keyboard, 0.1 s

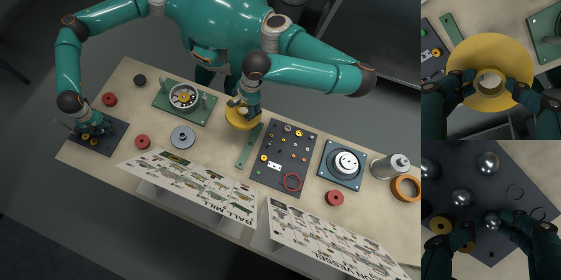R -436 889 361, 0 100 0, 93 0 37, 19, tips 0 -18 146, 12 18 147, -12 17 147. L 115 733 380, 0 100 0, -60 0 80, 36, tips 0 27 145, 12 -26 146, -12 -27 146. Base. Camera 917, 0 94 34, 100 0 0

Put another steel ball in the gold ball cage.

R> x17 index 0 -1 0 middle 0 -1 0 L> x15
